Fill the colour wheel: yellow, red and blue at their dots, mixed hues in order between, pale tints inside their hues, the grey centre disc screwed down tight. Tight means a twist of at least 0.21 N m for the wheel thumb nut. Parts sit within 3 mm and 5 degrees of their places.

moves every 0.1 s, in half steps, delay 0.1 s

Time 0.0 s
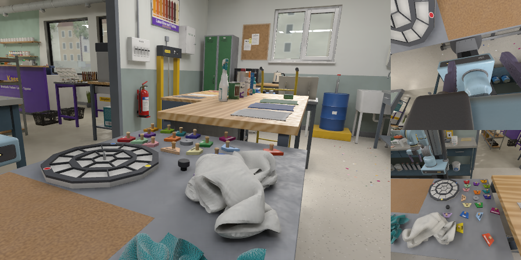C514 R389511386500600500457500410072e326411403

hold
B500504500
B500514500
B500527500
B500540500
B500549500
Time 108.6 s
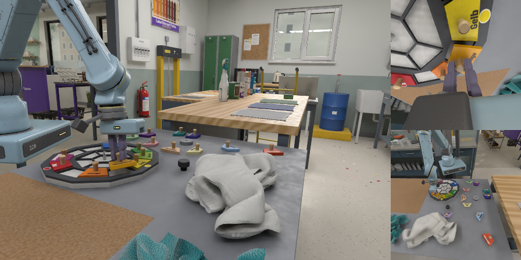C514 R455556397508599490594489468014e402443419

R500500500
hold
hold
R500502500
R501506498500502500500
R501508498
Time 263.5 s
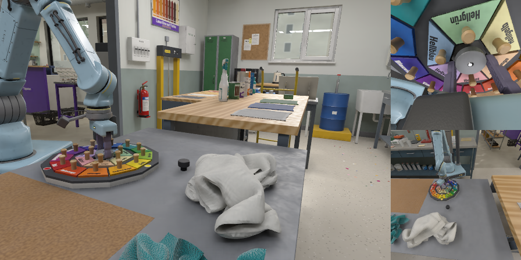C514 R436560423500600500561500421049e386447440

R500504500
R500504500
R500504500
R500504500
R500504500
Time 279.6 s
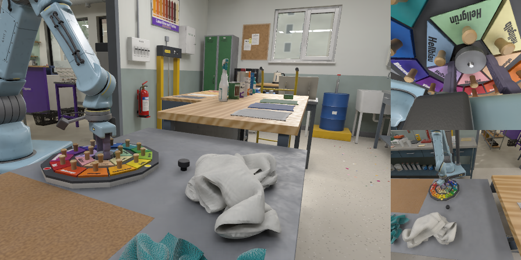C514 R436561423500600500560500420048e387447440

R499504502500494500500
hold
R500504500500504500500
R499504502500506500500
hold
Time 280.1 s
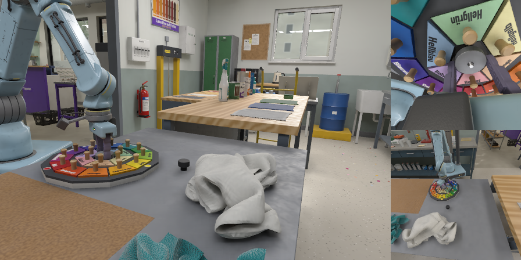C514 R436561423500600500560500420048e387447440

R498506501500496500500
R500504500500492500500
R499504502
R497504503500502500500
hold
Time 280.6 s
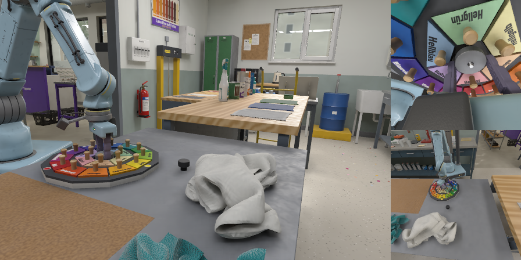C514 R436561423500600500562500421048e387447440

hold
R499504502
R502504501501502502515
R502504501501502502507
R500504500500500500500
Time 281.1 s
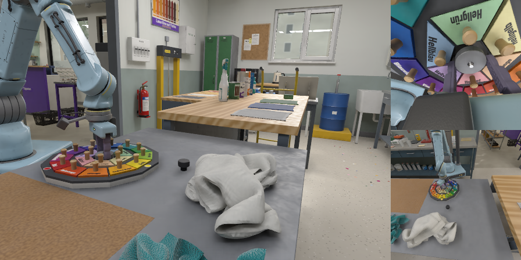C514 R435561423499600500560500420050e387447440

hold
hold
hold
hold
R500504500
R499502502
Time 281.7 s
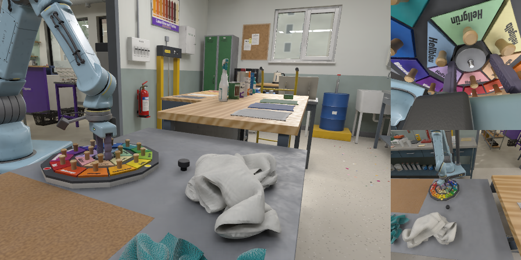C514 R436561423500600500561500421055e387447440

R499496502
R501488502
R502478501
R500474500
R500472500
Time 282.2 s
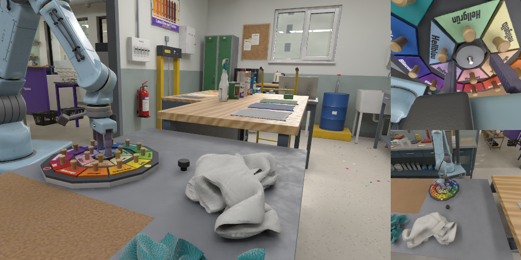C514 R436557423500600500561500421055e384445441

R502474499
R502486499
R500496500
hold
hold
R506488500500502500500
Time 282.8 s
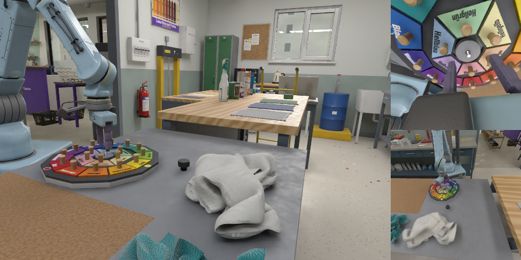C514 R436554423500600500561500421055e382444442

R517478499500506500503
R537482497500512500503
R557490492500518500496
R574494491500524500500
R580494491500530500491
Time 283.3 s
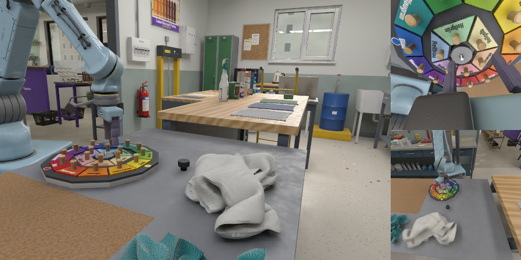C514 R446550422500600500551500414056e388447442

R582496492500532500500
R582498492500534500500
R581502494500534500500
R584504492500536500496
R582508492501534498500
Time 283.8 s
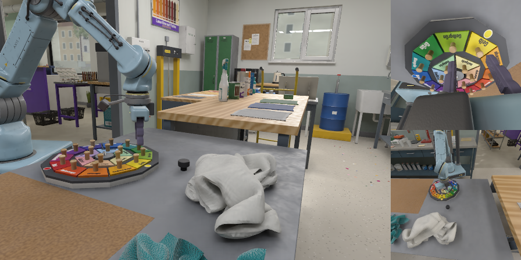C514 R468549420499600500522500402047e404458442

R580512493501534498500
R576512492500532500500
R571510493500526500496
R563512492500522500500
R552514495498520499500
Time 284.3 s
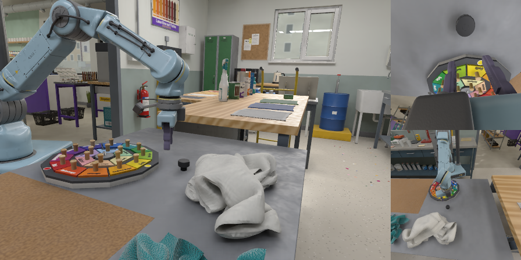C514 R487552418500600501495501400041e416470442

R539518495499516498500
R526520496501512498500
R514522494
R507520498500502500500
R502510499
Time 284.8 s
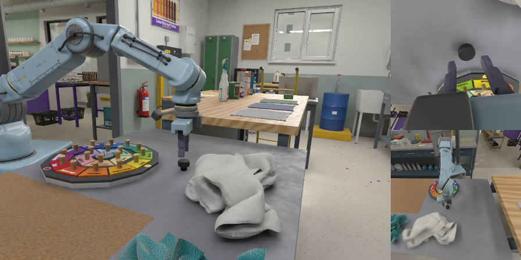C514 R497557417500600500482500402041e424481441

hold
R498500499
hold
R500502500
R500506500
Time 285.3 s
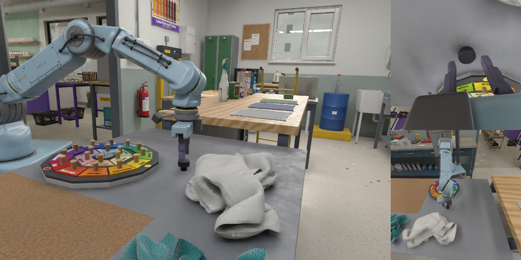C514 R497558416500600500482500402041e424481441

R498510499
R498514501
R498518501
R498518499
R501514498
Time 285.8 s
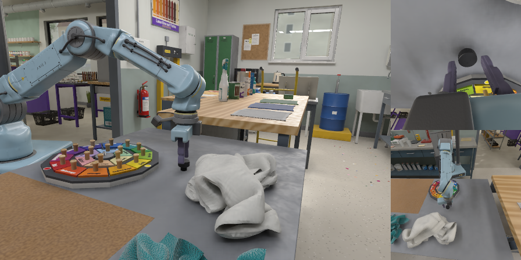C514 R497562417500600500482500402041e425482441

R500510500
R500508500
hold
R500502500
hold
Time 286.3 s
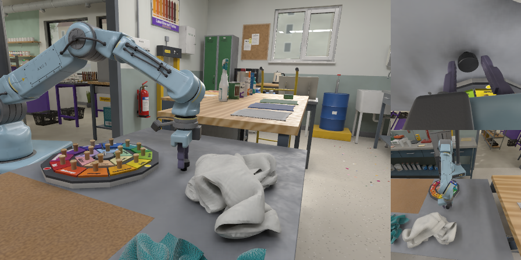C514 R497564416500600500482500402041e425483441

hold
R501500496500500500503
R504500495500500500495
R504502495
hold
hold
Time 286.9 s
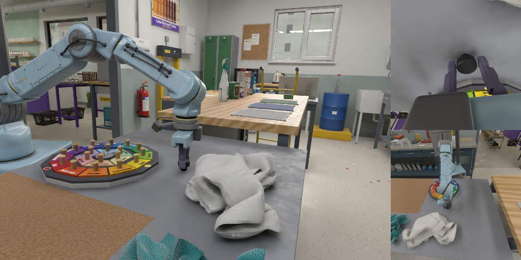C514 R497564416500600500482500402036e425484440

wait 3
R498500499500502500492
hold
R500500500500500500500
hold
R500500500500500500497
hold
